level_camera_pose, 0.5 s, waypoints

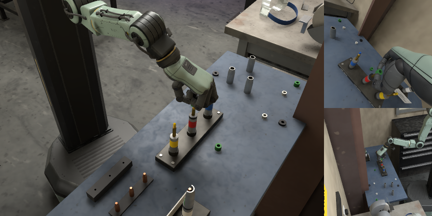R 92 626 646, 3 100 -4, 93 -4 -37, 6, tips 22 37 129, 24 71 131, 8 53 80, -14 51 71. Base. Camera 767, 0 70 71, 100 0 0
R523657411503600496593496463006t500500500i500500500m500500500r500500500 B500500500

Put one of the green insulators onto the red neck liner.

R523659411504600496593495463000t501503499i501497498
